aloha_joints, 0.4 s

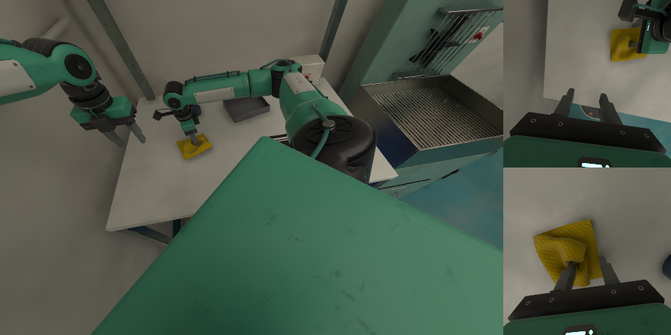R joints 66 55 -77 97 76 -85 -17, 589 -339 24, -1 0 -100, 86 -52 0, 47. L joints 115 -4 -113 78 120 -73 31, 564 -134 216, 0 0 -100, -67 -74 0, 50. Torso joints 657. Camera 94 -60 584, 30 -44 -85, -83 -56 0
[1.999, -0.071, -1.973, 1.365, 2.095, -1.273, 0.536, 0.45, 1.157, 0.956, -1.346, 1.696, 1.320, -1.489, -0.304, 0.42, 0.657]

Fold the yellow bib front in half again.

[1.999, -0.071, -1.973, 1.366, 2.095, -1.273, 0.537, 0.45, 1.172, 0.920, -1.335, 1.575, 1.331, -1.491, -0.392, 0.50, 0.657]
